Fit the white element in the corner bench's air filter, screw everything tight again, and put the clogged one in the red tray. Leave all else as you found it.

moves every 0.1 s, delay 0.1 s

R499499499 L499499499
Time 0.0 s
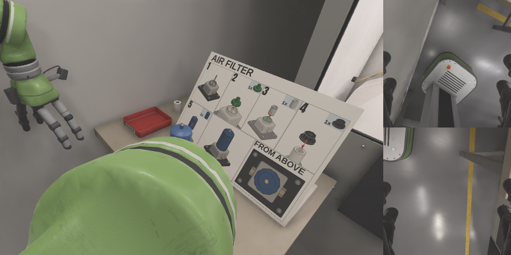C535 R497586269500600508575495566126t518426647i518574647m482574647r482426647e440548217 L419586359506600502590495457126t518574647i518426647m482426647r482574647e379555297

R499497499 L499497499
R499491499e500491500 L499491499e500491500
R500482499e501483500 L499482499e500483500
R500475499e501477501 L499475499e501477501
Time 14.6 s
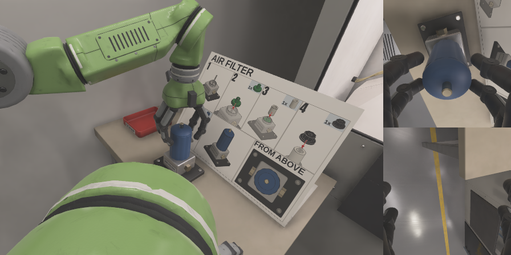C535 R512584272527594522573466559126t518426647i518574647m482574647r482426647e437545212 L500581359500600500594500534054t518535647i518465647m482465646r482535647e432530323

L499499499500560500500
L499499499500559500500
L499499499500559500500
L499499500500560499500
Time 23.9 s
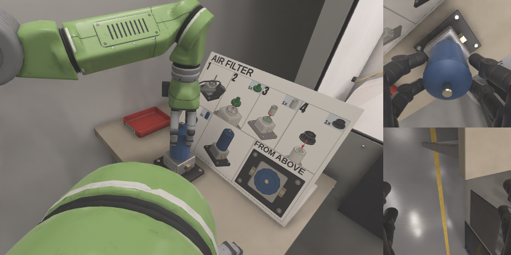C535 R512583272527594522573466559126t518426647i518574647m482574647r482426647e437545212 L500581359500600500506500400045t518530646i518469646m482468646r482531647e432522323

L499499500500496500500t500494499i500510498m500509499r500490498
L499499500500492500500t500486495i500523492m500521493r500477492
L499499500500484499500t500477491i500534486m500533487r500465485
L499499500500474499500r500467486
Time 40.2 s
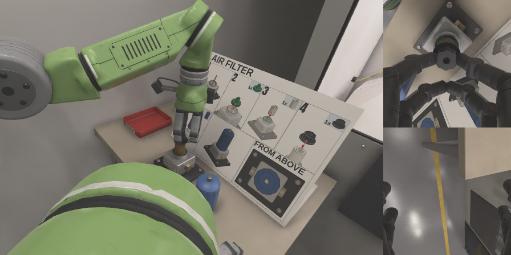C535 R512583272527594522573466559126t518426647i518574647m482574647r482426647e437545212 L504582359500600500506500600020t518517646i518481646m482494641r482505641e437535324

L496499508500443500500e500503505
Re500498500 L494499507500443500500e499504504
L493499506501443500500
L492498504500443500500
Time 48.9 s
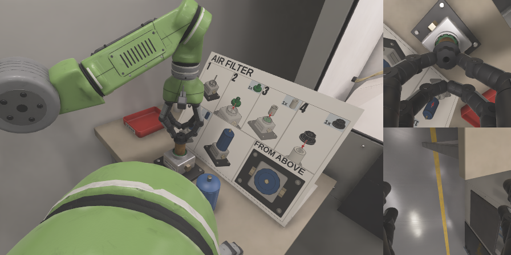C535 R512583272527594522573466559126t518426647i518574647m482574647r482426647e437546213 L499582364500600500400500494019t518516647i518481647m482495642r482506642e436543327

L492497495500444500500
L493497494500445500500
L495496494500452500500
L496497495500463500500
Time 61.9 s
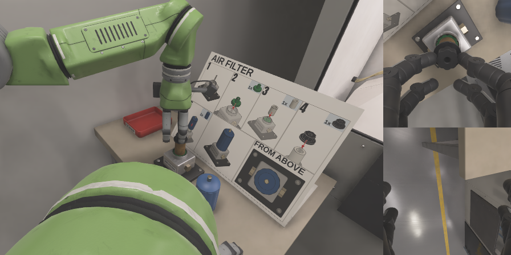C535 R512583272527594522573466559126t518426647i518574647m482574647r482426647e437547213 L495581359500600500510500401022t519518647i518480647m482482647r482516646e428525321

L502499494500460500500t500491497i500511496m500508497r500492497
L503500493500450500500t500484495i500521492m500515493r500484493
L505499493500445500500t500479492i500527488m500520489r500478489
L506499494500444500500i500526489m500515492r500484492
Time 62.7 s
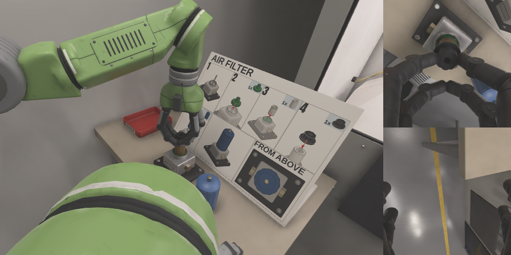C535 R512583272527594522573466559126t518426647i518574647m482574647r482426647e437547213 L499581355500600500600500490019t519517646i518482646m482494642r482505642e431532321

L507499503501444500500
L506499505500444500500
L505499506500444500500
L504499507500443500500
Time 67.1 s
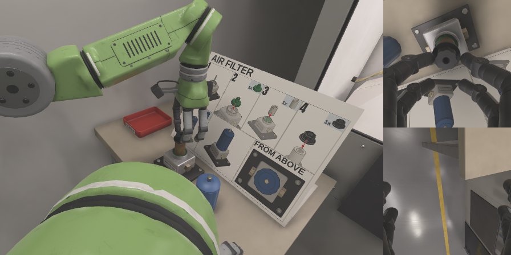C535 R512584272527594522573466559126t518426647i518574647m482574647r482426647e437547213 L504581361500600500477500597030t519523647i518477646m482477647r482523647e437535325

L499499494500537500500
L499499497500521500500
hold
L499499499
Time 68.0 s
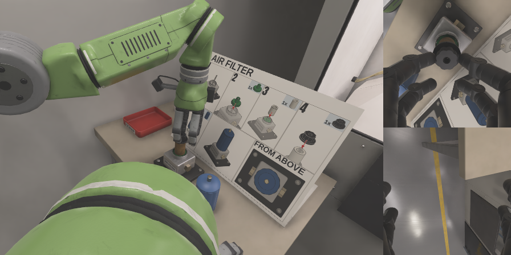C535 R512583272527594522573466559126t518426647i518574647m482574647r482426647e437547213 L504581359500600500520501598024t518519647i518480647m482480647r482520647e437533324

L499500501501492499500t501500500m500505500r500495500
L499500503500484500500t500498499i500502499m500502500r500498500
L499500504500473500500t500493497i500514496m500508497r500492497
L498499506500460500500t500486494i500523492m500516492r500484492
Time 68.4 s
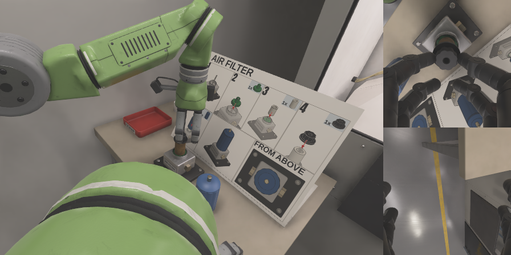C535 R512583272527594522573466559126t518426647i518574647m482574647r482426647e437547213 L504581359500600500502500600024t519518647i518479647m482485647r482515647e437534324

L497499507500450500500t500482492i500528488m500522489r500478489
L496499507500445500500m500516492r500484492
L494498507500444500500
L493498506500444500500i500526489
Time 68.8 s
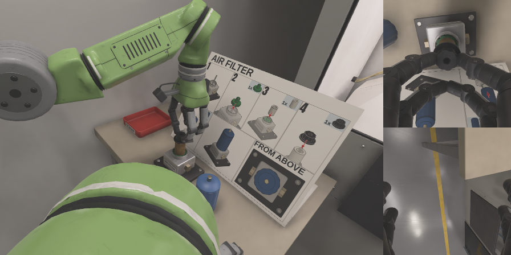C535 R512583272527594522573466559126t518426647i518574647m482574647r482426647e437547213 L503581362500600500435500576019t519517646i518482646m482494642r482506642e437536326

L492498504501444500500
L491498502501444500500
L490498501500444500500
L490497499500444500500
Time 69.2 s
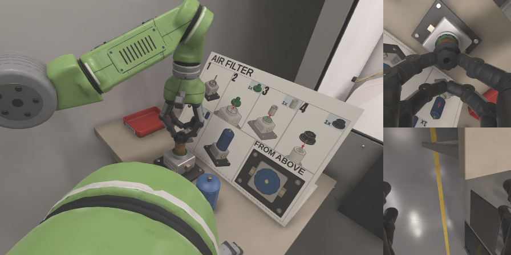C535 R512583272527594522573466559126t518426647i518574647m482574647r482426647e437547213 L500581364500600500400500504019t519517646i518482646m482494642r482506642e436540326

Re501501501 L491497497500444500500e495500498
L492497496500444500500
L492497495500445500500
L494496494500452500500
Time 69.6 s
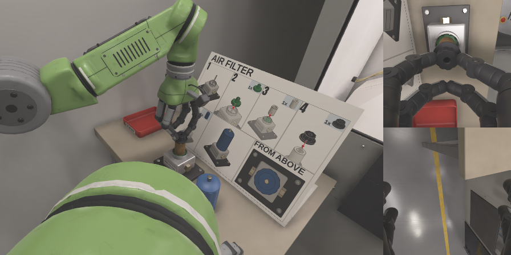C535 R512584272527594522573466559126t518426647i518574647m482574647r482426647e437548213 L496581362500600500429500430019t519517646i518482647m482494642r482506642e433542325

L496496495500463500500
L498497497500479499500
L498500498
hold
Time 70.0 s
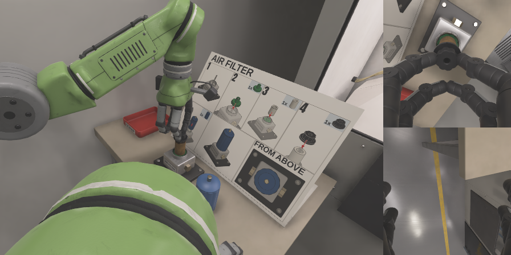C535 R512583272527594522573466559126t518426647i518574647m482574647r482426647e437548213 L495580361500600501466501406019t519517646i518482647m482494642r482506642e433545324

hold
hold
hold
hold
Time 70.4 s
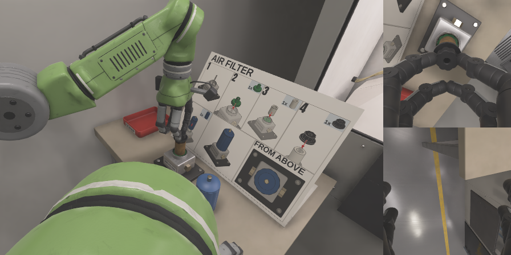C535 R512584272527594522573466559126t518426647i518574647m482574647r482426647e437548213 L495580361500600500466500406019t519517646i518482647m482494642r482506642e433545324

L499499499
hold
hold
L500497500500506500500
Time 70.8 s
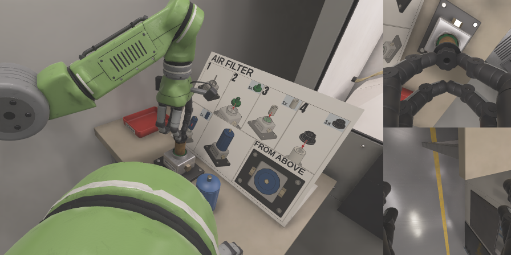C535 R512583272527594522573466559126t518426647i518574647m482574647r482426647e437548213 L495580361500600500466500406019t519517646i518482647m482494642r482506642e433545324

L500493501500513500500
L498489503500523500500
L495488506500532500500
L486490512500540500500
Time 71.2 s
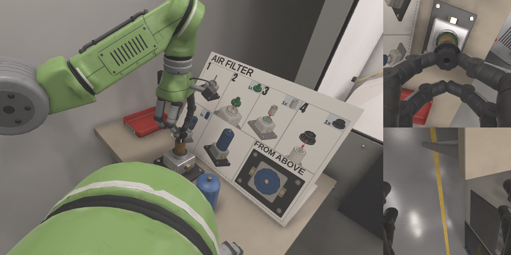C535 R512584272527594522573466559126t518426647i518574647m482574647r482426647e437548213 L495577362500600500444500417019t519517646i518482647m482494642r482506642e433543325

L476494517500545500500
L464503522500548501500
L457512524500549501500
L462524521500549501500
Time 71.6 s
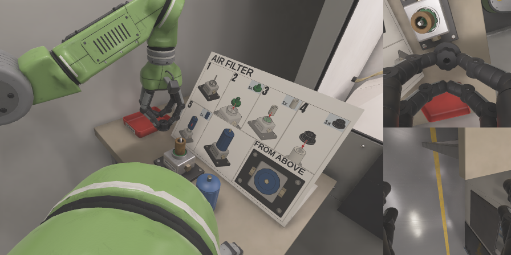C535 R512583272527594522573466559126t518426647i518574647m482574647r482426647e437548213 L484577369500600500405500469019t519517646i518482647m482494642r482506642e427539325

L471534515500550500500
L483540509500546500500t500483494i500527488
L492540504500541500500
L498537500501534500500
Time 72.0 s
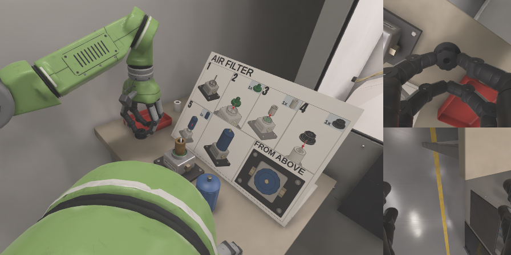C535 R512583272527594522573466559126t518426647i518574647m482574647r482426647e437548213 L473592375500600499407501537019t519517646i518482647m482495642r482506642e418544324

L500532498501528500500
L501526497501523500500
L501521497501518500500
L500515497500512499500
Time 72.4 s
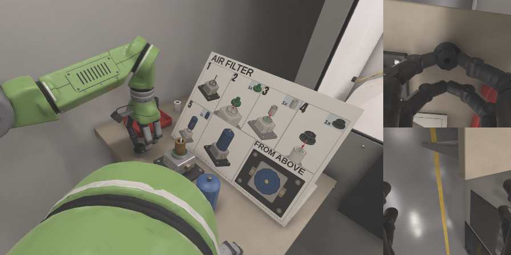C535 R512583272527594522573466559126t518426647i518574647m482574647r482426647e437548213 L473605375500600500429500570019t519517647i518482647m482494642r482506642e417548323

L500509498500508499500
hold
L499501499
L499501499
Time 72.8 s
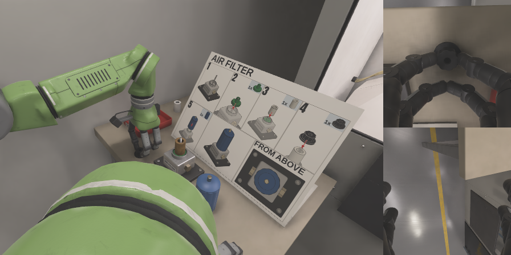C535 R512583272527594522573466559126t518426647i518574647m482574647r482426647e437548213 L474608374500600500436500577019t519517647i518482647m482495642r482506642e417549322

L499501499500500500500
Lt500487495i500520492m500509496r500491496
L499501499500501500500t500495499i500507498m500503499r500497499
L499501499500502500500t500501500i500499500m500499500r500501500
L499501499500502500500t500501500i500499500m500499500r500501500
L500501499500502500500t500502500i500499500m500498500r500502500
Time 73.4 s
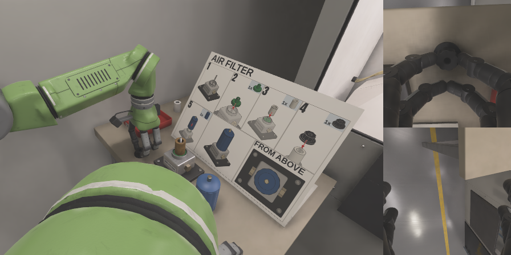C535 R512583272527594522573466559126t518426647i518574647m482574647r482426647e437548213 L474608374500600500438500578021t519518647i518481647m482494642r482507643e417549322

L500501499500503500500t500502500i500498500m500498500r500502500
L499498499t500505500i500495500m500492501r500508501
L499491499t500510500i500490500m500485503r500515503
L499481499t500507499i500493499m500485503r500515503
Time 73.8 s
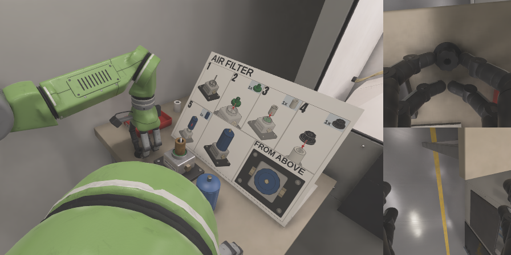C535 R512584272527594521573466559126t518426647i518574647m482574647r482426647e437548213 L474608374500600500440500580027t519521647i518478647m482490643r482510643e417549322

L500467499500499499500t500503500i500497500m500488503r500512503
L502455497501498499500t500499500
L507448494502499497500t500499500i500501500m500496501r500504501
L513446490503500495500
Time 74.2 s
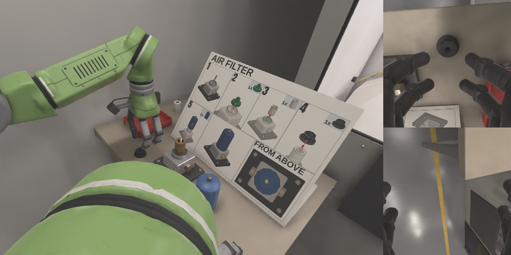C535 R512583272527594521573466559126t518426647i518574647m482574647r482426647e437548213 L474596374501600501439500579040t519528647i518472647m482475646r482525646e417546322

L521454484504503491500
L529465478506506488500
L534481474508508486500
L536493473509508485500
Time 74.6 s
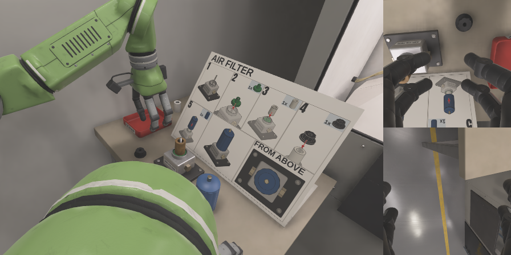C535 R512583272527594521573466559126t518426647i518574647m482574647r482426647e437548213 L483577368513599508443501582038t519527647i518473646m482474647r482527647e417543320

L533505478508507487500
L528513485506505490500
L521521494504503494500
L514524501
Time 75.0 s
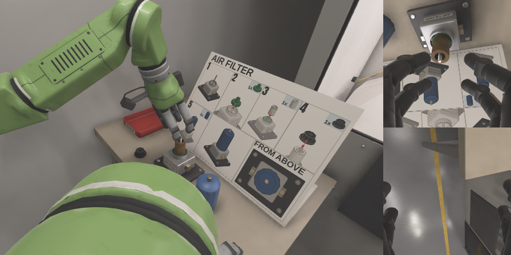C535 R512583272527594522573466559126t518426647i518574647m482574647r482426647e437548213 L498578360531594517451500587038t519527647i518473646m482473647r482527647e416549315

L508521503
L504514502
L501507501
L499501500500500499500
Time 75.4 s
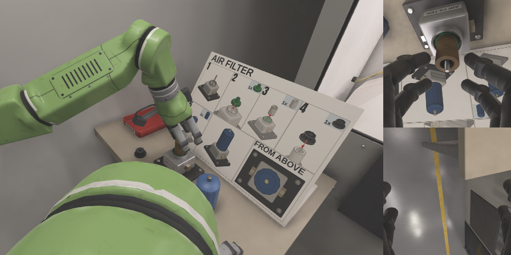C535 R512584272527594522573466559126t518426647i518574647m482574647r482426647e437548213 L503587361533593518452500588038t519527647i518473646m482473647r482527647e417551315

hold
hold
L500500500t500497500i500502500m500503500r500497500
Lt500491500i500508500m500508500r500492500
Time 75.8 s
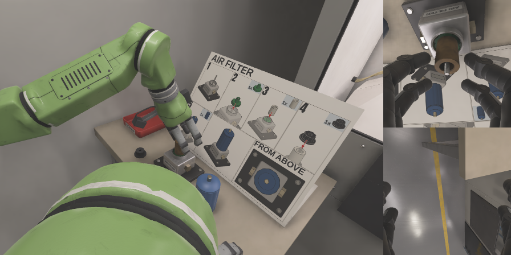C535 R512583272527594522573466559126t518426647i518574647m482574647r482426647e437548213 L503587361533592518452500588038t519527647i518473646m482473647r482527647e417551314

Lt500488500i500512500m500512500r500488500
Lt500489500i500512500m500511500r500489500
Lt500498499i500503499m500503499r500497499
Lt500494496i500510495m500507496r500493496
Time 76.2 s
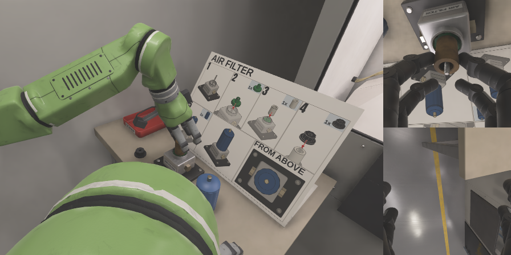C535 R512583272527594522573466559126t518426647i518574647m482574647r482426647e437548213 L503587361533592518452500588024t519518648i518479647m482483647r482517647e417551315

Lt500489494i500518492m500513493r500487493
Lt500487494i500519492m500514493r500486493
Lt500486495i500519493m500511496r500489496
Lt500486495
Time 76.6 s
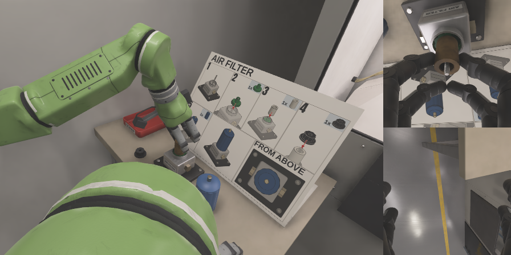C535 R512583272527594522573466559126t518426647i518574647m482574647r482426647e437548213 L503587361533593518452500588022t519518646i518480646m482494641r482506641e417551315

L499498499i500520493m500506498r500494498
L499493499
L499487499
L499479500
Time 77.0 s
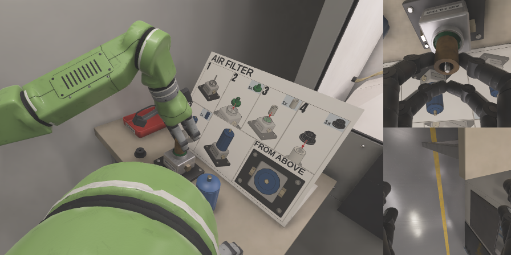C535 R512583272527594522573466559126t518426647i518574647m482574647r482426647e437548213 L503585361533592518452500588022t519518646i518480646m482494642r482506642e417551315

L499473500
L499472500
L499475501
L496482507500498500500
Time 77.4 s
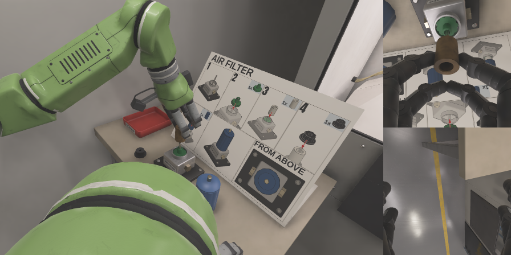C535 R512583272527594522573466559126t518426647i518574647m482574647r482426647e437548213 L503575361534592518452500588022t519518646i518480646m482494642r482506642e419548316

L491488515500496500500
L486495524500494501500
L482500532499492501500
L478506540500490501500
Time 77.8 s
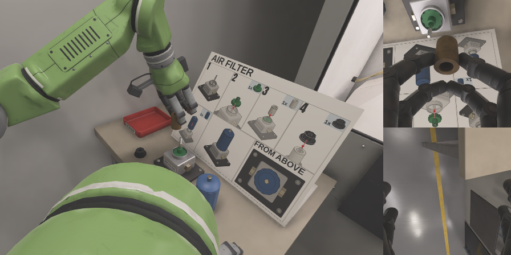C535 R512583272527594522573466559126t518426647i518574647m482574647r482426647e437548213 L499571369532593520447500585022t519518646i518480646m482494642r482506642e420546318

L475509545500488500500
L473511547500488500500
L472513549501487500500
L472515549501487500500e496500515
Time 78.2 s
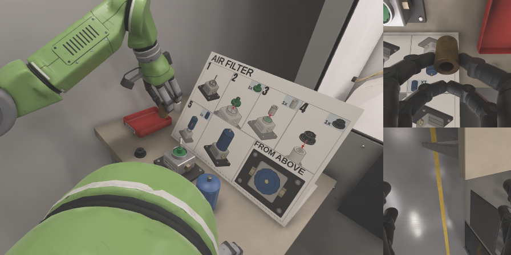C535 R512583272527594522573466559126t518426647i518574647m482574647r482426647e437548213 L487575388528593524433501575022t519518646i518480646m482494642r482506642e418547323

L473516548501487500500e497499516
L475519543501488500500e497500514
L478520537501490500500
L483520528501493500500
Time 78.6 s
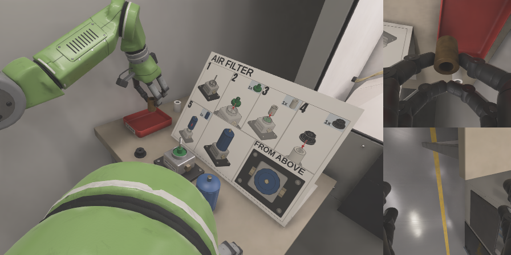C535 R512583272527594522573466559126t518426647i518574647m482574647r482426647e437548213 L476583407523593529421501562022t519518646i518480646m482494642r482506642e417547330

L488520519502495500500
L493517509502497500500
L497511503501498499500
L499505500
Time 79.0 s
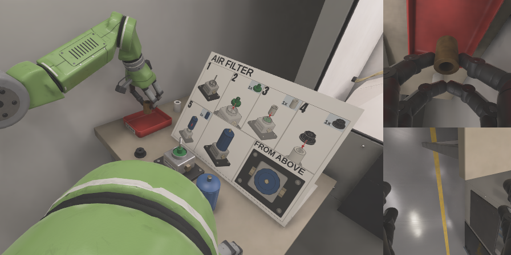C535 R512583273527594521573466559126t518426647i518574647m482574647r482426647e437548213 L471591415521593531417500556022t519518646i518480646m482494642r482506642e416548332

L500501499
hold
hold
L499508499
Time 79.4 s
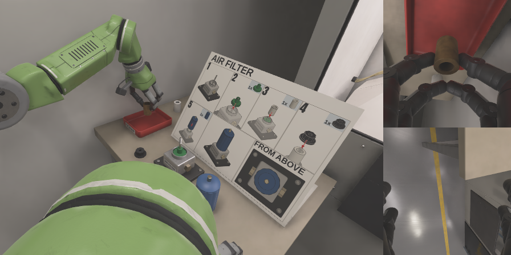C535 R512583272527594522573466559126t518426647i518574647m482574647r482426647e437548213 L471592415522592531417500556022t519518646i518480646m482494642r482506642e415549332

L500516500
L500520500
L500518499500500500500
L499514498
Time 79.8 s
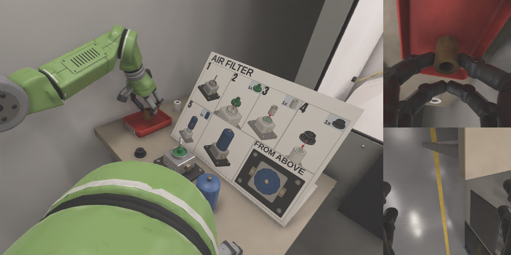C535 R512583272527594522573466559126t518426647i518574647m482574647r482426647e437548213 L472599415521593531417500556022t519518646i518480646m482494642r482506642e415550332

L499509499
L499504499
hold
hold
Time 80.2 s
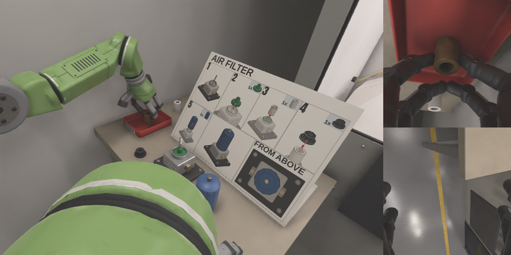C535 R512583272527594522573466559126t518426647i518574647m482574647r482426647e437548213 L471602415521593531417500556022t519518646i518480646m482494642r482506642e415551332

hold
L500500499500501501500t500493498i500511497m500503499r500497499
L500500499500503501500t500501500i500501500m500501500r500499500
L500501499501503501500i500499500m500499500r500501500
L499501499501503501500t500501500i500498500m500498500r500502500
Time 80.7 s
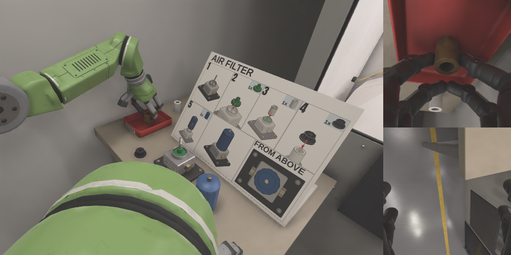C535 R512583272527594522573466559126t518426647i518574647m482574647r482426647e437548213 L472602415521593531418500557023t519519646i518480646m482494642r482506642e415550332

L499500498t500501500i500498500m500498500r500502500
L499498498501502500500t500502500i500497500m500497500r500503500
L498492497501501500500t500509500i500492500m500486502r500514502
L496484495500499499500t500511500i500490500m500481503r500519503
